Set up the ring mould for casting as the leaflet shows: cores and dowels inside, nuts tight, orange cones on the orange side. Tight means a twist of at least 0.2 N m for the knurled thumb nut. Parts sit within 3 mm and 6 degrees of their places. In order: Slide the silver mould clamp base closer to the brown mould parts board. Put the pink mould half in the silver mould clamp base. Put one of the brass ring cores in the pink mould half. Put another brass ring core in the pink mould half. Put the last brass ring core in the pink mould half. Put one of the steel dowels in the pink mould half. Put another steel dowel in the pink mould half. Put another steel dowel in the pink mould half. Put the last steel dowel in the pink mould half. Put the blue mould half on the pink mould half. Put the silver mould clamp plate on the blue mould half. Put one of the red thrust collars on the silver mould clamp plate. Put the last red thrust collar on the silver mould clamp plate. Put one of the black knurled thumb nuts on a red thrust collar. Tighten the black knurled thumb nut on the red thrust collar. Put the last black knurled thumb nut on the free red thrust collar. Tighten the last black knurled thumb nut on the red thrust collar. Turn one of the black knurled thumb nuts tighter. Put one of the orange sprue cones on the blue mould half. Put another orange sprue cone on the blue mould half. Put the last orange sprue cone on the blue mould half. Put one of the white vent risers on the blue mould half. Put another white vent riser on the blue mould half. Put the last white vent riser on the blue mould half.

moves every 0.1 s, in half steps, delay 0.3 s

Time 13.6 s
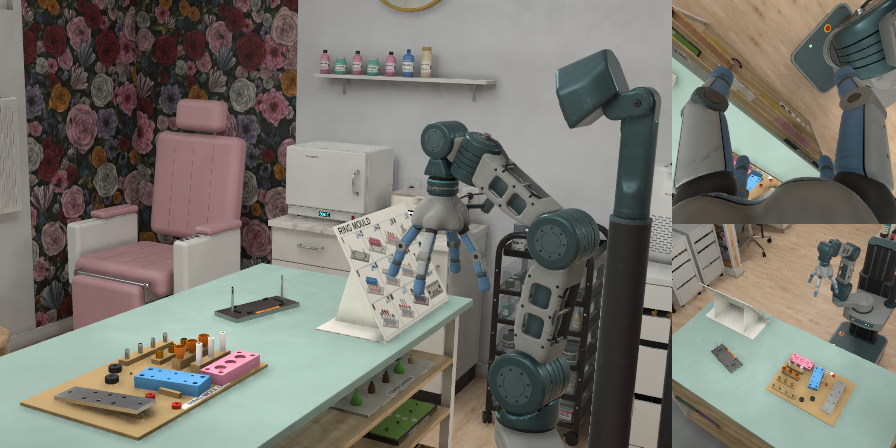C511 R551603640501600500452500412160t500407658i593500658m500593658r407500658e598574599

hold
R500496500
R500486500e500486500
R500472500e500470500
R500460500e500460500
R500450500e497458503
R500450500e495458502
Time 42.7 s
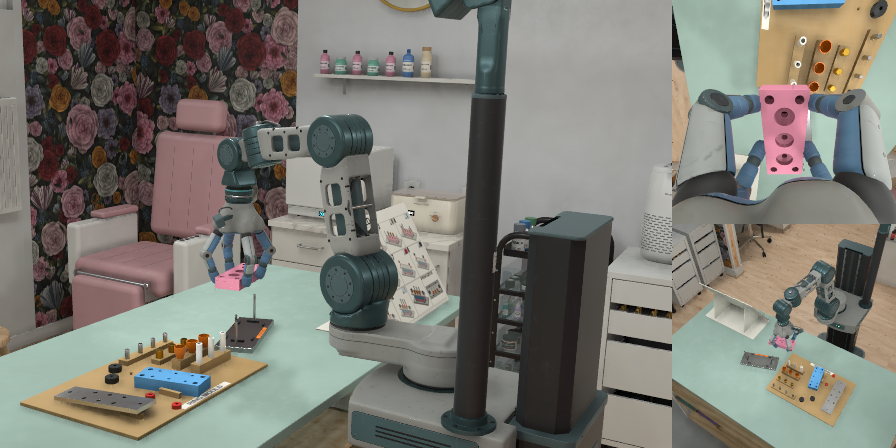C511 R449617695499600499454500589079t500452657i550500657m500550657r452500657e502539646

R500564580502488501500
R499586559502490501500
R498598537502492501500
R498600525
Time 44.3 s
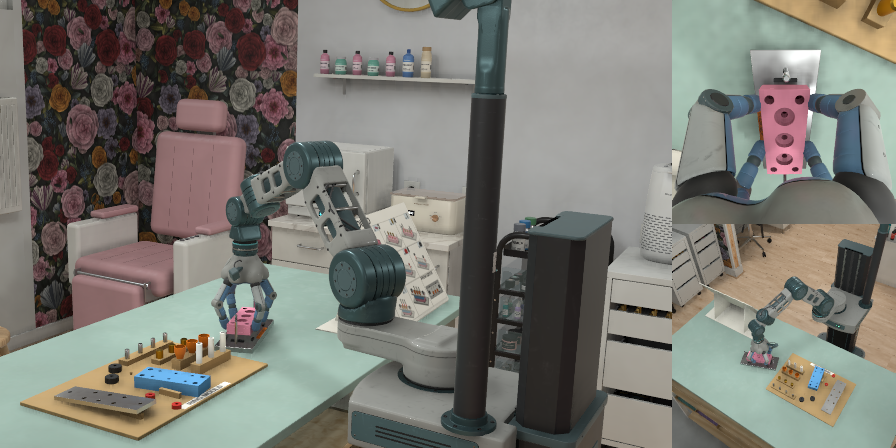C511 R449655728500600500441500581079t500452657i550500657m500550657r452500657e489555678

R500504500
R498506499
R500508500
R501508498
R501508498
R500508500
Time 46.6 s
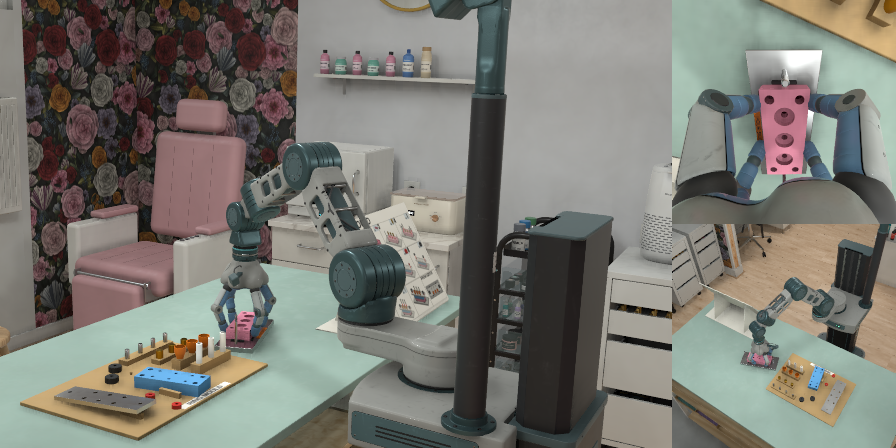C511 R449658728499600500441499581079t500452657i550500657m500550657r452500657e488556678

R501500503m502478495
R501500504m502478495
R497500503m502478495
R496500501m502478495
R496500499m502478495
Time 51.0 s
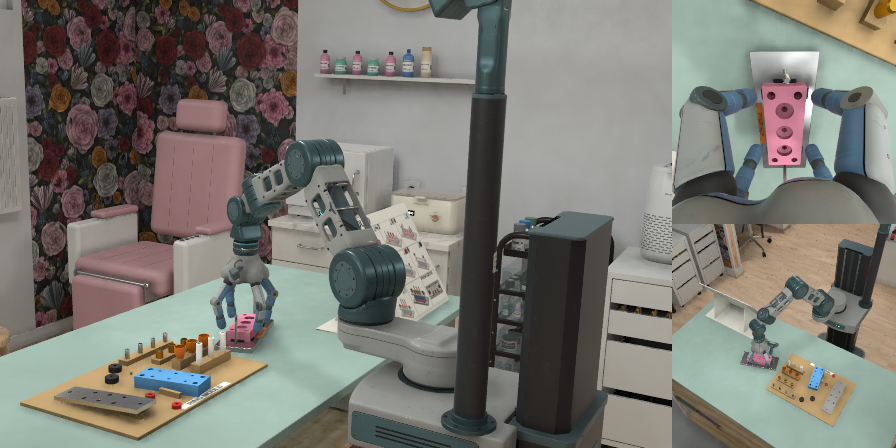C511 R449654727498600501441499581099t500441657i559500657m500559657r441500657e490555677

hold
hold
R498482499t500510500i490500500m500490500r510500500
R493464496t500512500i488500500m500488500r512500500
R484448484500502500500t500512500i488500500m500488500r512500500
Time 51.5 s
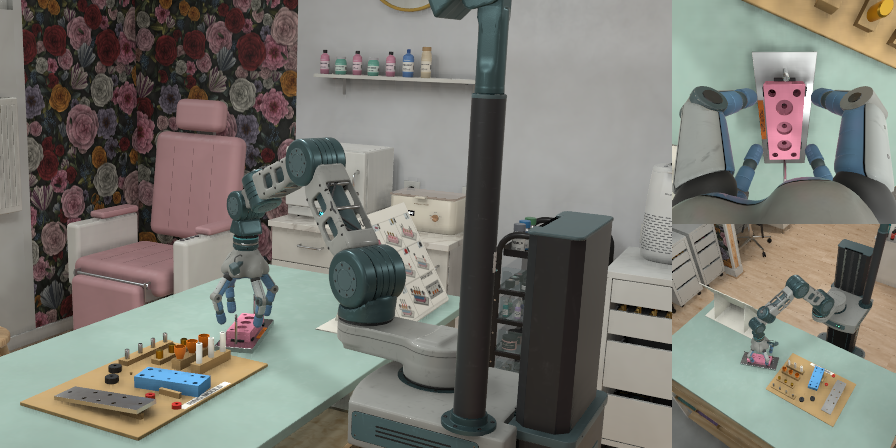C511 R449652727498600500441499581099t500441657i559500657m500559657r441500657e490554676

R474444472t500511500i488500500m500488500r512500500
R456448455499502497500t500511500i488500500m500488500r511500500
R440458441499504497500t500511500i488500500m500488500r512500500
R426476432500506500500t500511500i488500500m500488500r511500500
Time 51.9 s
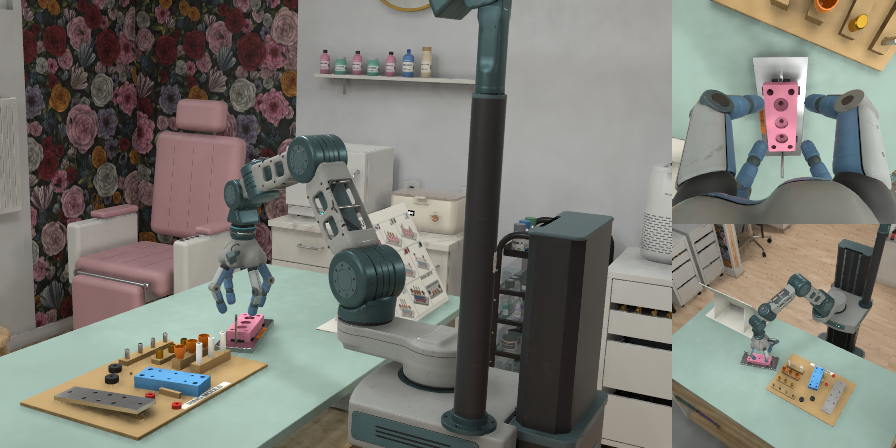C511 R447643725498600501442499581074t500454657i547500657m500547658r453500657e491552674

R422492431500506500500t500511500i488500500m500488500r511500500
R425510434498506499500t500511500i488500500m500488500r511500500
R434522439t500501500i497500499m500497499r503500499
R449534451500502500500t500506498i490500496m500490496r510500496
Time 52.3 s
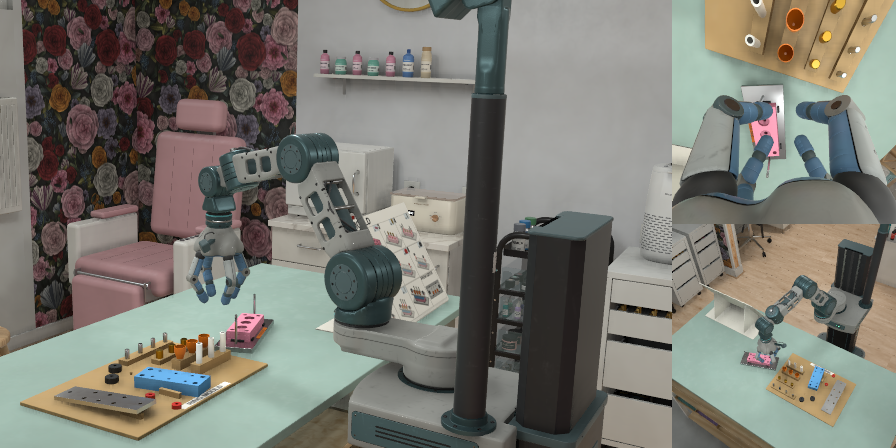C511 R434636713499600501445499583046t500468657i533500657m500533658r467500657e486551666

R464538462500502500500t500501499i498500499m500497499r502500499
R480536478t500507498i491500497m500490497r508500497
R489530490t500509496i486500494m500486494r513500495
R495516496t500511495i483500492m500483492r517500493
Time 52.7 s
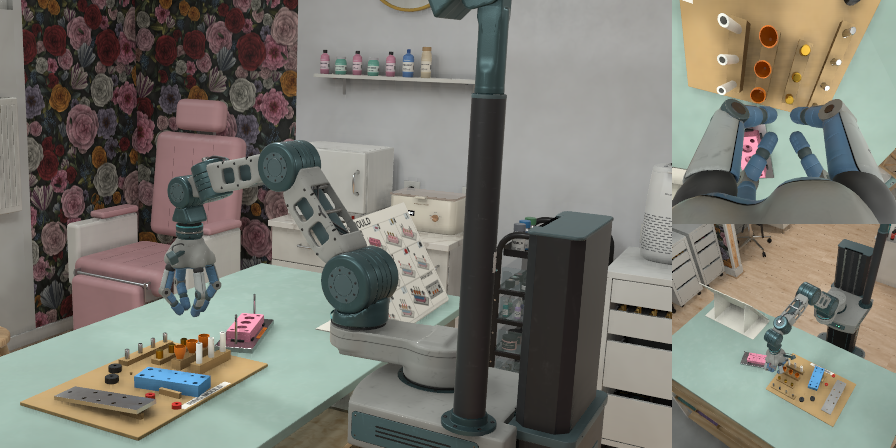C511 R421641701500600500447500585028t500476656i523500656m500523656r476500655e478554661

R498504499t500495502i506500503m500505503r494500503
Rt500497502i503500502m500502502r497500502
R502500501t500491504i510500505m500510505r490500505
Rt500500501i499500500m500499500r502500500
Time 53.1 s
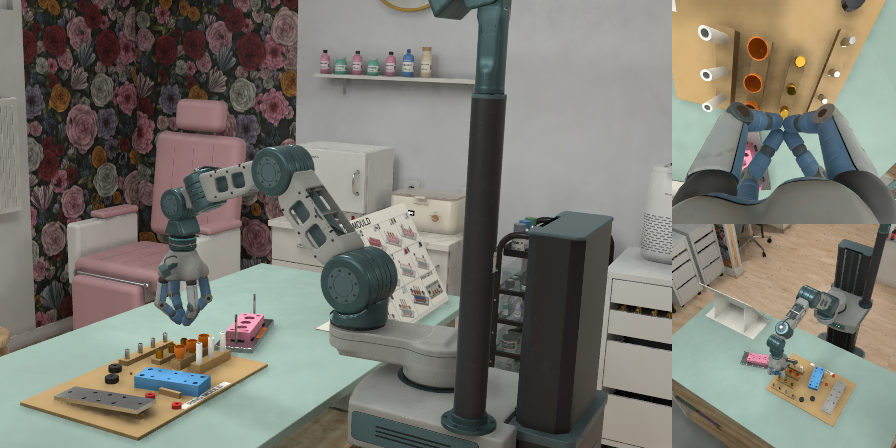C511 R418646699500600500447500585006t500486652i511500651m500511651r488500651e475556661

Rt500506498i491500496m500491496r510500496
Rt500511495i484500492m500484492r517500492
Rt500497502i507500503m500508503r493500503
Rm500512505
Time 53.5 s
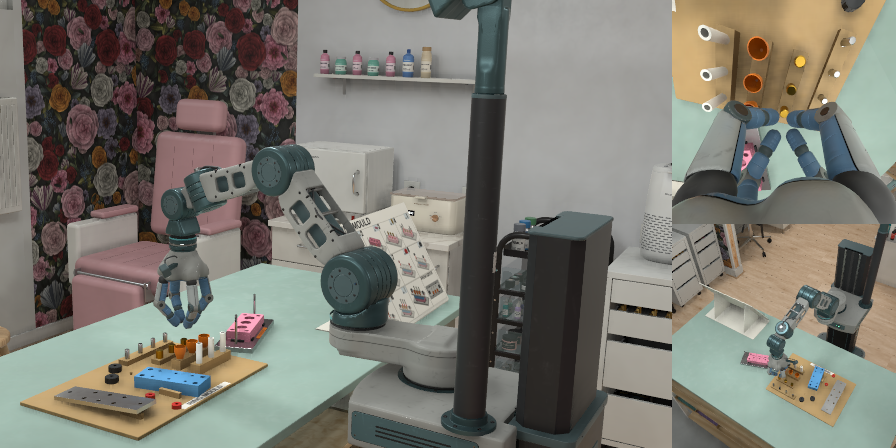C511 R419646699500600500447500585018t500479656i517500655m500516655r482500655e475556661

Ri511500505
R500508500t500496501i507500502m500507502r494500502
R500524500i504500501
R500538500t500498500
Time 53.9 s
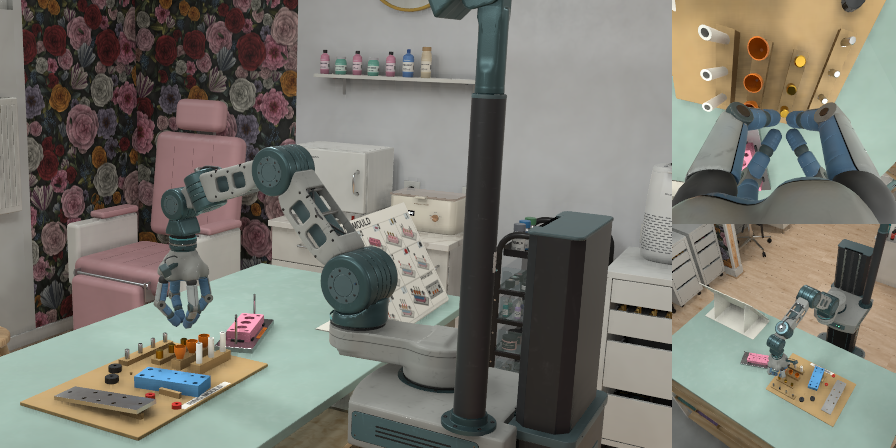C511 R419646699500600500447500585021t500479657i519500656m500519656r480500656e475556661

R500542500
R500536500
R502528501
R500518500
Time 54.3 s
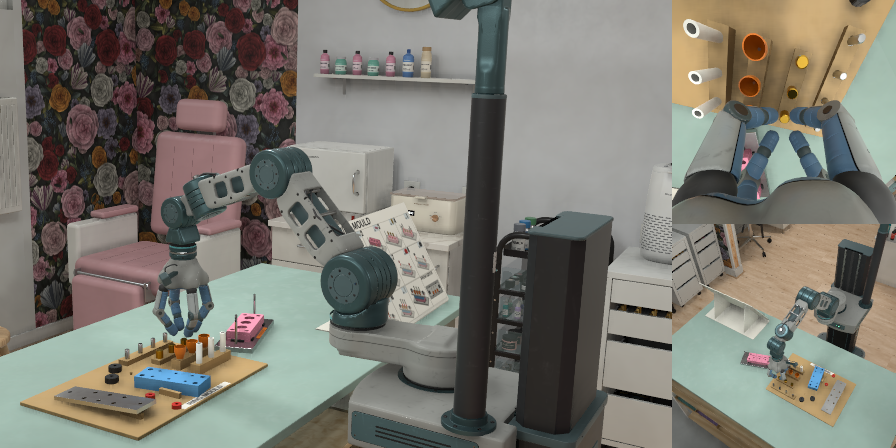C511 R419652699500600500447500585029t500476657i524500657m500524657r477500657e474558661

hold
hold
hold
Rt500505500i495500500m500495500r504500500
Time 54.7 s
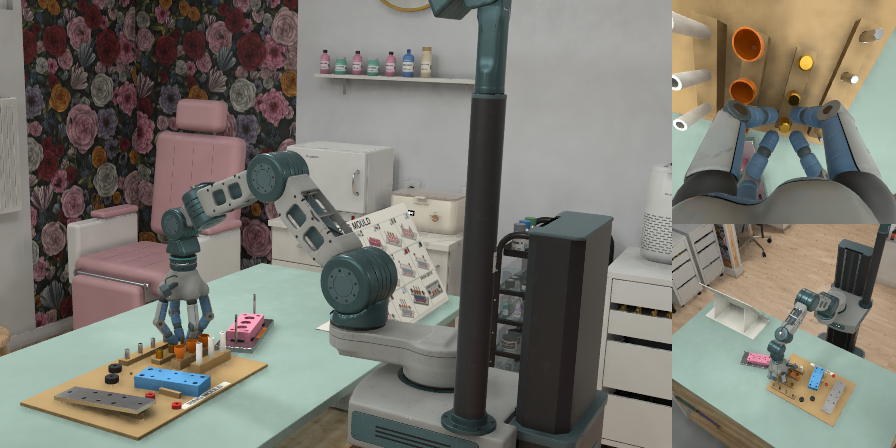C511 R419657699500600500447500585029t500476657i524500657m500524657r477500657e472560662

hold
Rt500505500m500495500r504500500
Rt500505500i495500500m500495500r504500500
Rt500505500i495500500m500495500r504500500
Rt500505500i495500500m500495500r504500500
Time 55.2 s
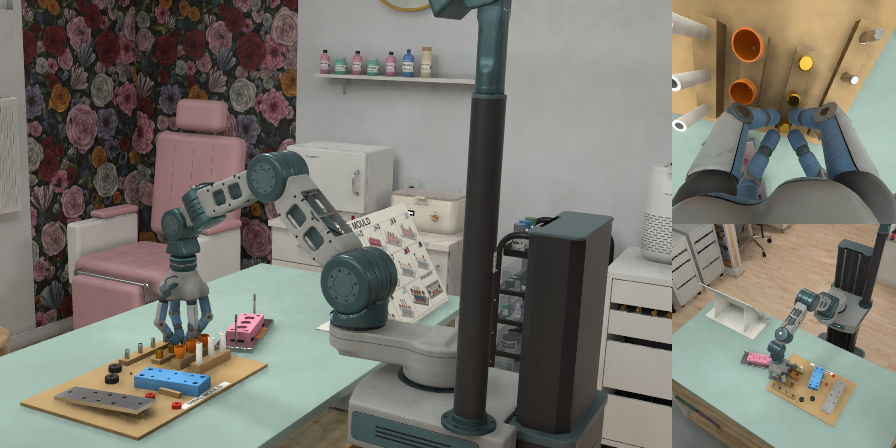C511 R419657699500600500447500585021t500480657i520500657m500520658r480500657e472560662

Rt500503500i495500500m500497500r504500500
Rt500501500i499500500m500498499r501500500
Rt500505497i494500496m500492496r506500497
Rt500509495i488500493m500486493r512500494
Rt500511494i485500491m500483491r515500492
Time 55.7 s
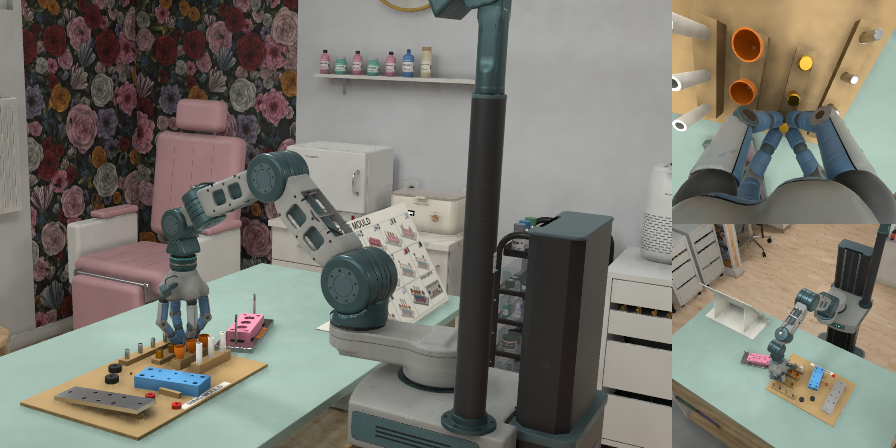C511 R419657699500600500447500585013t500485658i516500658m500517658r483500657e472560662

Rt500510495i486500492
Ri486500493
hold
hold
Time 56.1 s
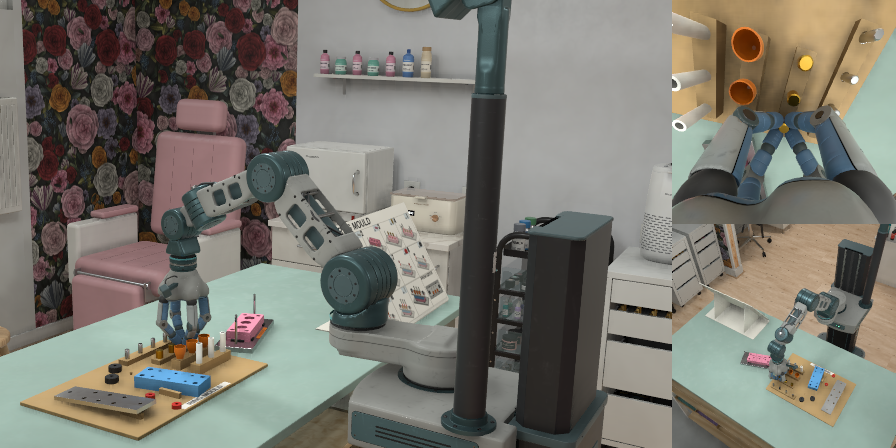C511 R419657699500600500447500585010t500486657i515500657m500515658r485500657e472560662

R501486503
R502470505
R513462517
R527462532500502500500
R542468550
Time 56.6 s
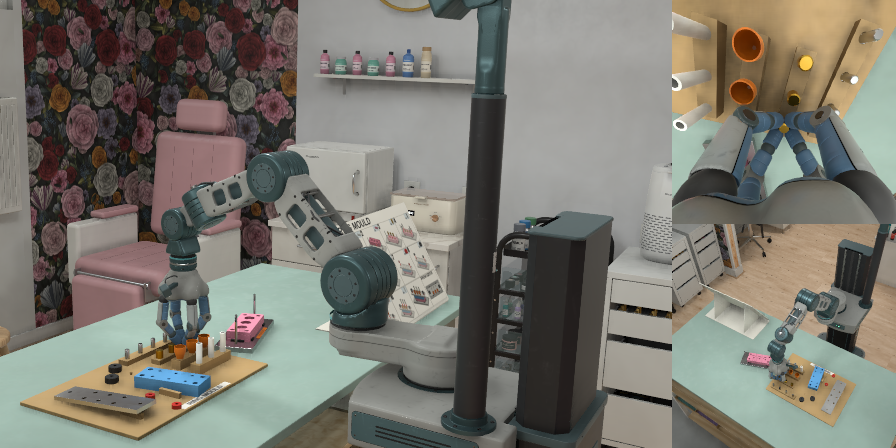C511 R419656699500600500447500585010t500486657i514500657m500515658r485500657e472559662

R554474565500502500500
R563480576500504500500
R564484583500504500500
R566488586500504500500
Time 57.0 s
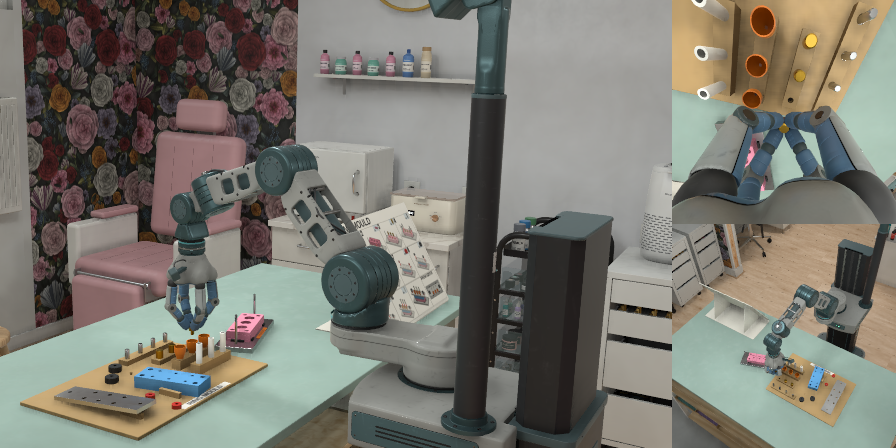C511 R424649705500600500448500585010t500486657i514500657m500515658r485500657e477556664

R564492585500504500500
R556498578
R547502567501502498500
R537508553501502498500
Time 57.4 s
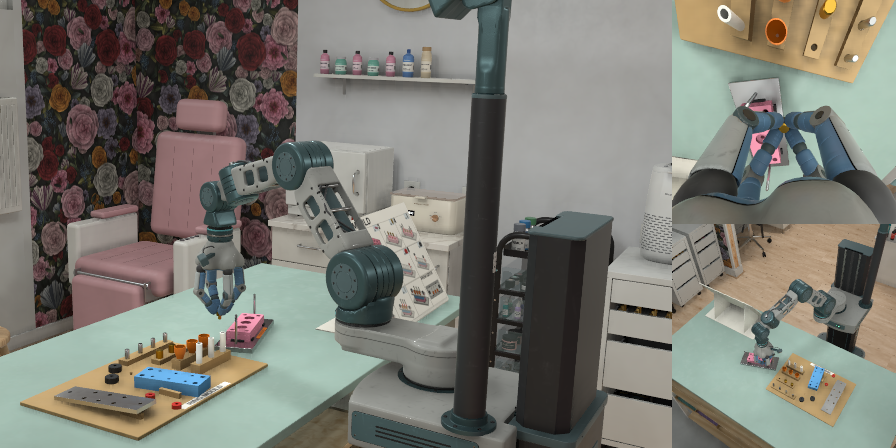C511 R437645722499600500450500587010t500486657i514500657m500515658r485500657e485555673

R531512540500502500500
R521516526
R512516515
R503510503
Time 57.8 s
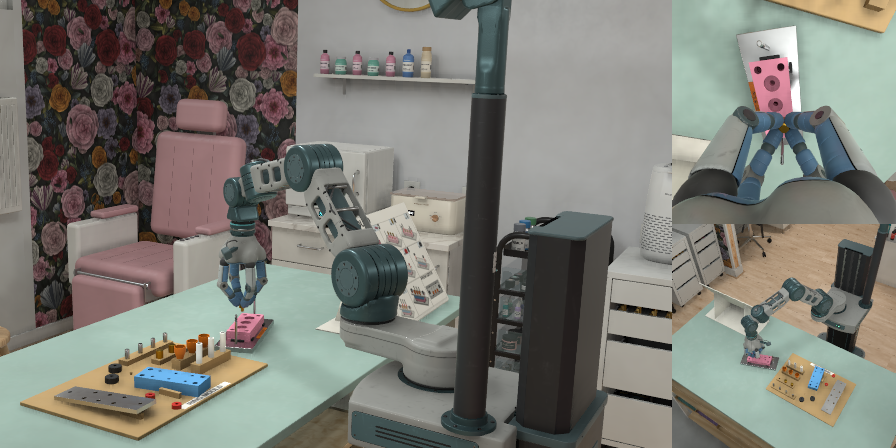C511 R448646737500600500452500588010t500486657i514500657m500515658r485500657e489558682

hold
R500500500
hold
hold
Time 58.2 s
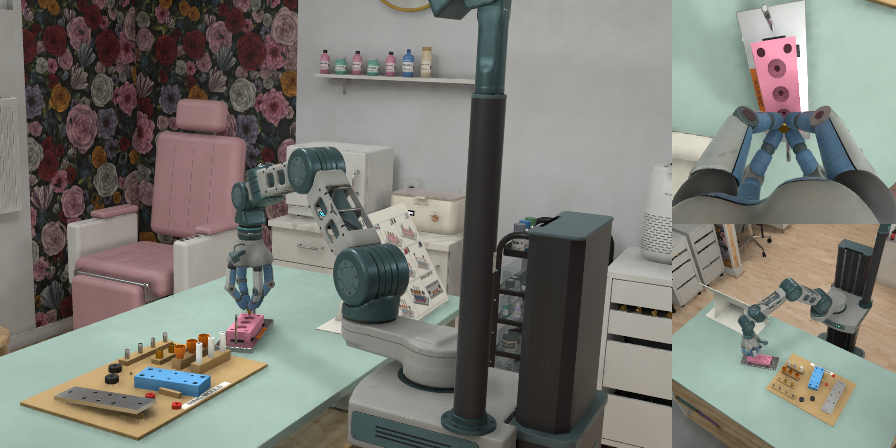C511 R451648740500600500452500588010t500486657i514500657m500515658r485500657e491559685

R500500500
R501504498
R501508498
R502510501
R502510501
R502510501
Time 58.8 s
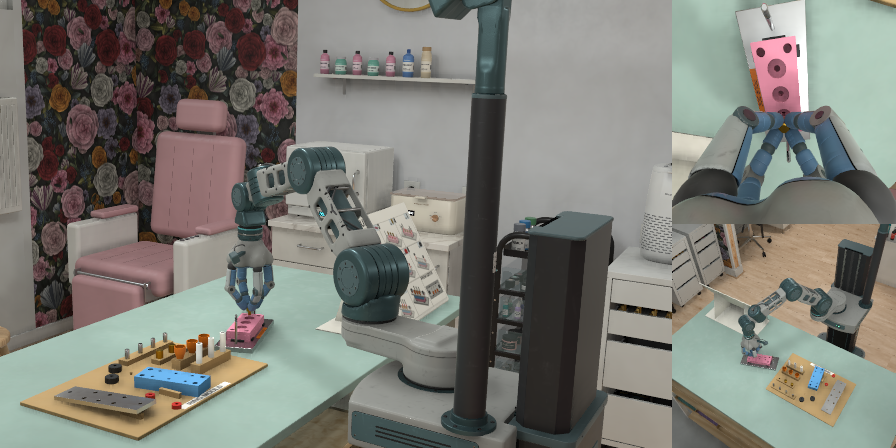C511 R451649740500600500452500588010t500486657i514500657m500515658r485500657e491559685

R501510498
R501510498
R498510499
R500510500
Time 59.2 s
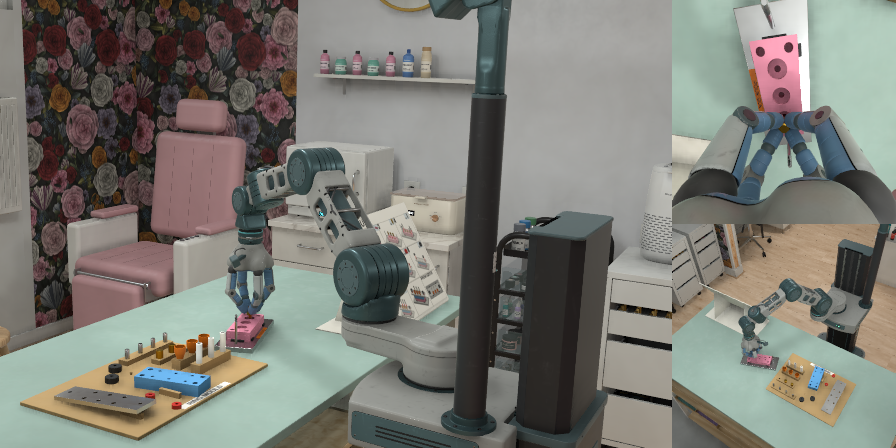C511 R451651740500600500452500588010t500486657i514500657m500515658r485500657e490560685

R500510500
hold
hold
Rt500507497i490500495m500488494r511500494
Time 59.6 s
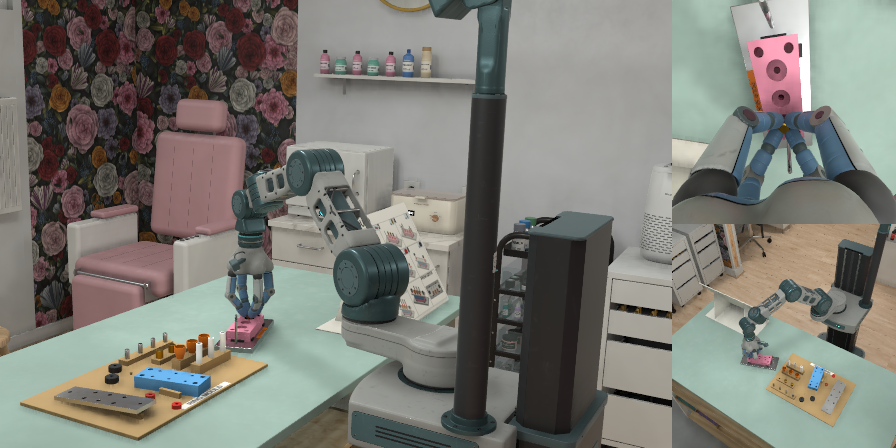C511 R451653740500600500452500588010t500486657i514500657m500515658r485500657e490560686

Rt500502499i497500498m500496498r504500498
Rt500499500i501500500m500501500r499500500
Rt500497500i503500500m500503500r497500500
Rt500495500i505500500m500505500r495500500
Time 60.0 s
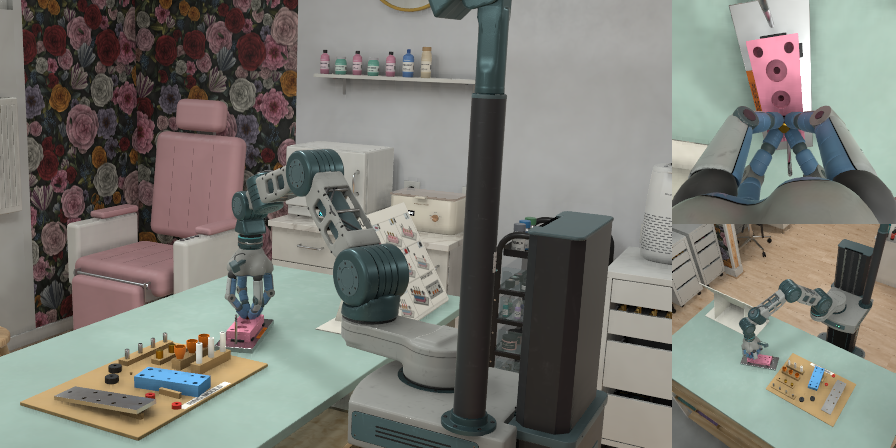C511 R451654740500600500452500588010t500486657i514500657m500515658r485500657e490561686

Rt500493500i507500500m500507500r493500500
Ri505500500m500507500r496500500
Rt500497500m500504500
R500498500m500501500
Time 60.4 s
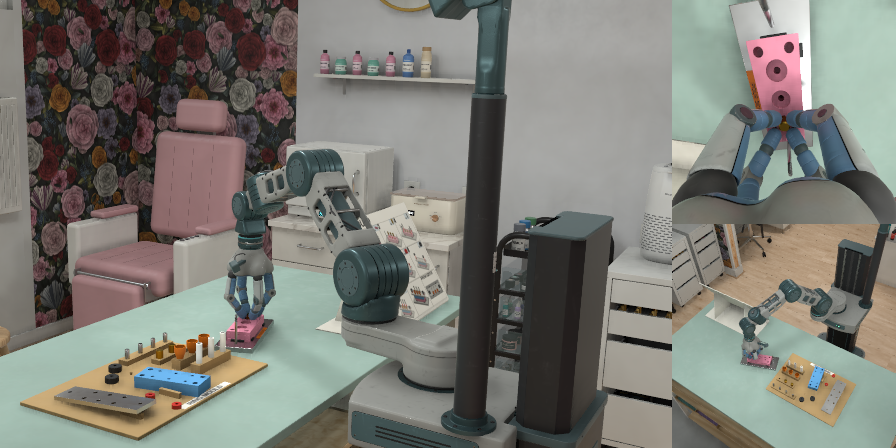C511 R451654740500600500452500588018t500481657i519500657m500519657r481500657e490561686

R499482497m500499500
R496464492
R482460473
R464466450
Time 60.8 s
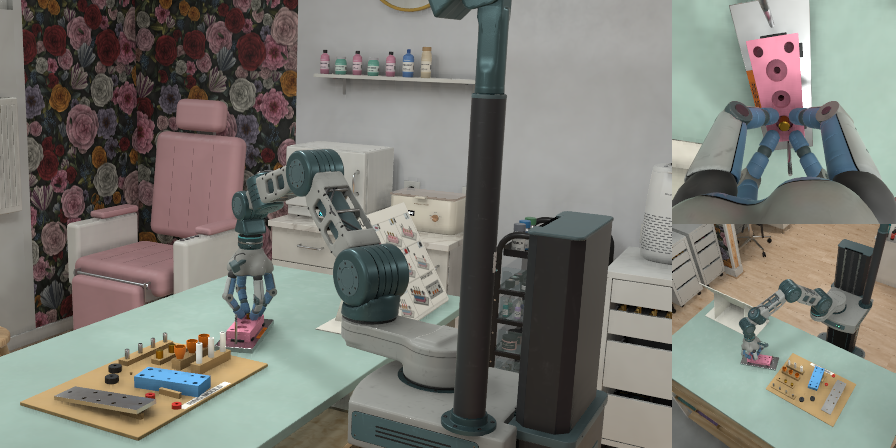C511 R451654740500600500452500588027t500477657i523500657m500523657r478500657e490561686

R449474427500498500500
R442480417500496500500
R437484413
R433486412498498499500
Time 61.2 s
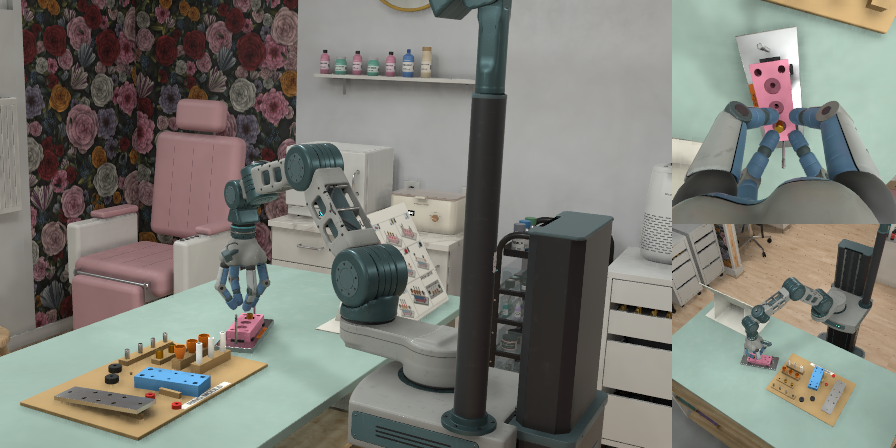C511 R446646733499600500452500588026t500477657i523500657m500523657r478500657e489557681

R434492410498496499500
R436498410
R438504415500496500500
R442506421
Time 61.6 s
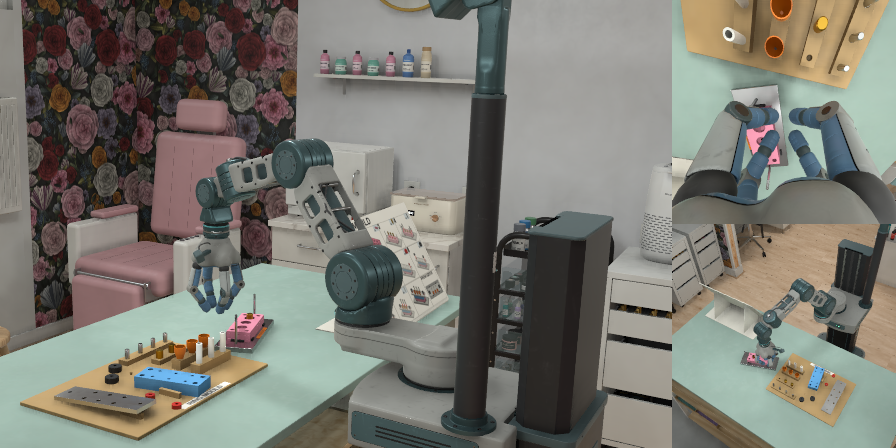C511 R432642714499600500450500587026t500477657i523500657m500523657r478500657e484554669

R452510435500498500500
R461512448
R472514463
R483514475
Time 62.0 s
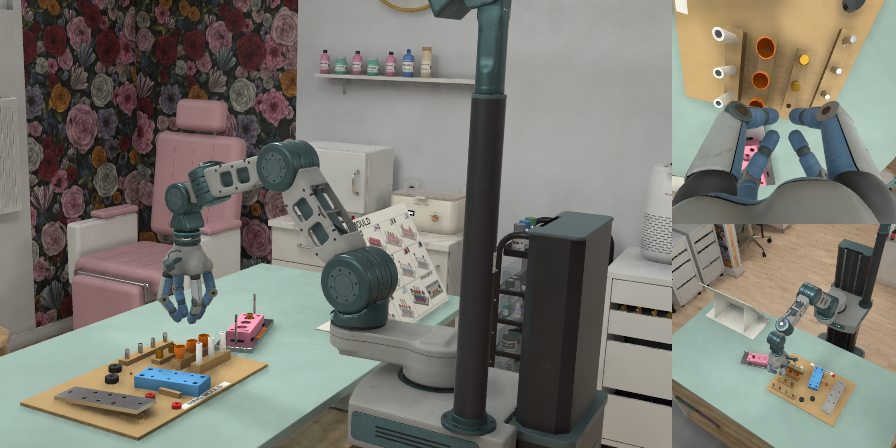C511 R419643697500600500448500585026t500477657i523500657m500523657r478500657e477554660

R491510489
R497504497
hold
hold
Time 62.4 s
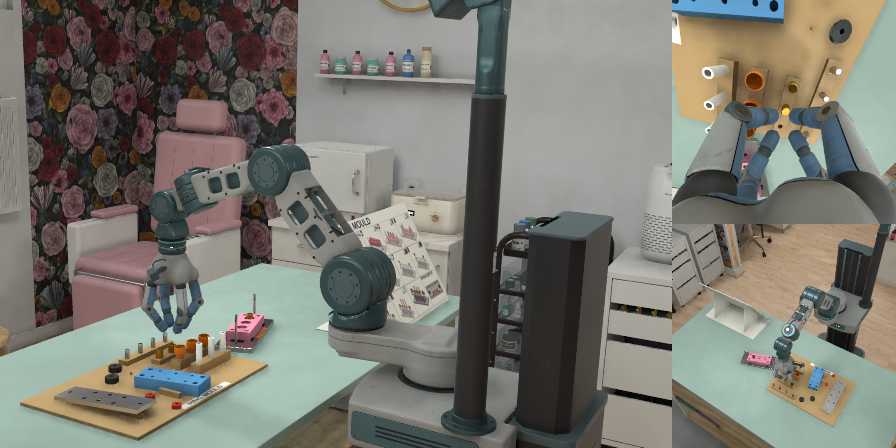C511 R414646690500600500448500585026t500477657i523500657m500523657r478500657e473556656

hold
R499516502
R499530502500498500500
R497540501
R498540499
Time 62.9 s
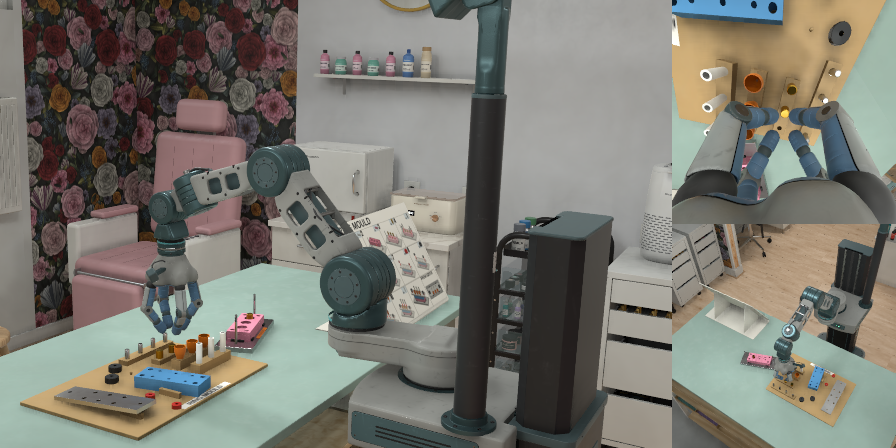C511 R414647690500600500448500585026t500477657i523500657m500523657r478500657e473556656

R500532500
R502522501
R502512501
hold
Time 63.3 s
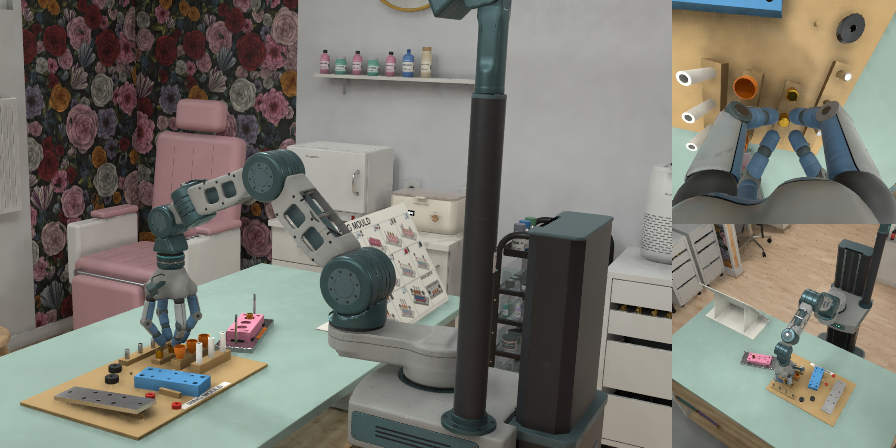C511 R414655690500600500447500585026t500477657i523500657m500523657r478500657e470558657

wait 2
Rt500505500i496500500m500495500r504500500
hold
Rt500505500i496500500m500495500r505500500
Rt500505500i496500500m500495500r505500500
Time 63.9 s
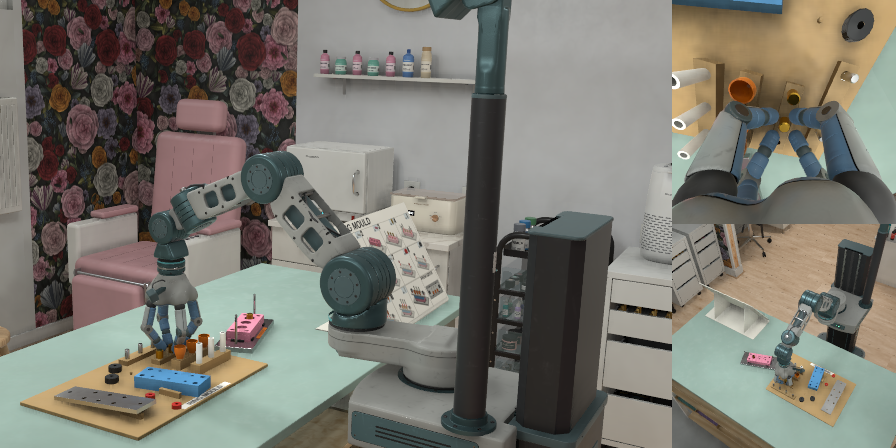C511 R414657690500600500447500585026t500477657i523500657m500523657r478500657e470559658

Rt500505500i496500500m500495500r505500500
Rt500503500i496500500m500495500r505500500
Ri499500500m500498499r501500500
Rt500505497i494500497m500492496r506500497
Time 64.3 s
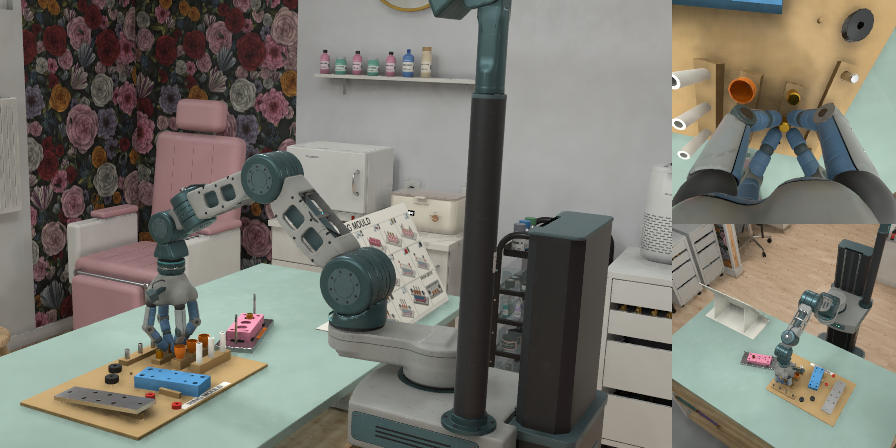C511 R414657690500600500447500585016t500483658i519500657m500518658r482500657e470559658

Rt500509495i488500493m500487492r512500493
Rt500511494i485500492m500483491r515500491
Rm500484491r514500492
R500496500
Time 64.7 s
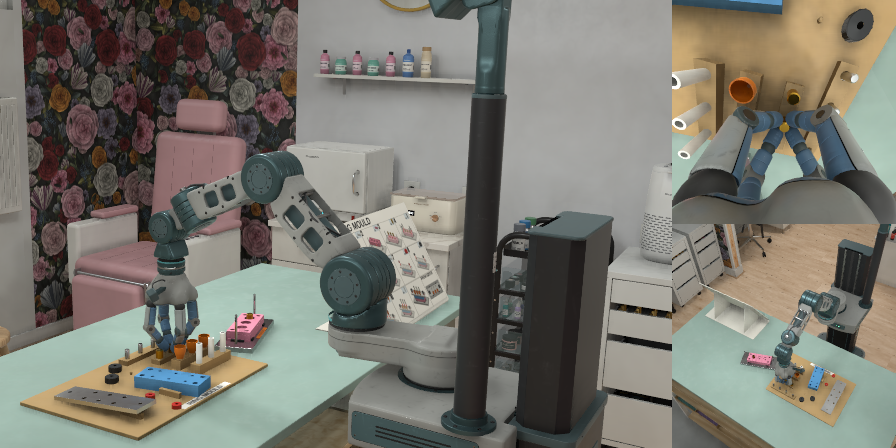C511 R414657690500600500447500585011t500485658i516500657m500516658r485500658e470559658

R500484500
R502470505
R514462520
R530462536
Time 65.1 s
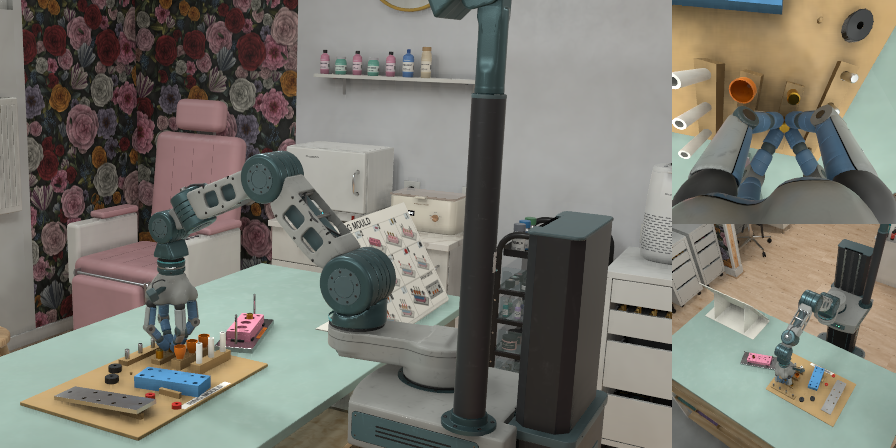C511 R414657690500600500447500585010t500486657i515500657m500515657r486500657e470559658

R549466555500502500500
R560470567500504500500
R568474578498504499500
R571478583498504499500
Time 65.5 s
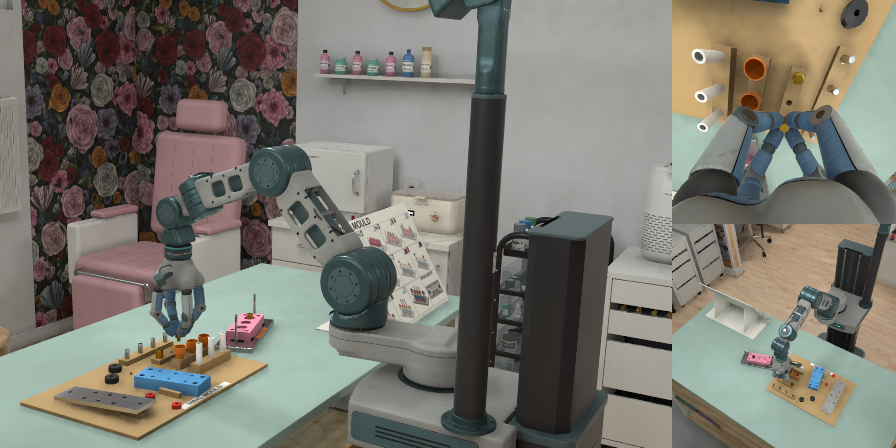C511 R418649695499600500447500585010t500486657i515500657m500515657r486500657e474556658

R570484585500504500500
R567488582500504500500
R561496576501504498500
R557504568
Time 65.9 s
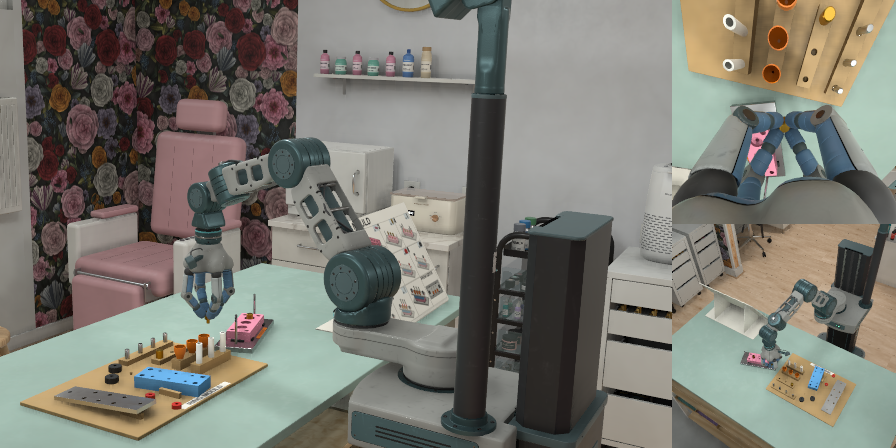C511 R431644709499600499449500586010t500486657i515500657m500515657r486500657e482553666

R545514554
R534520541500502500500
R521524526
R510522514
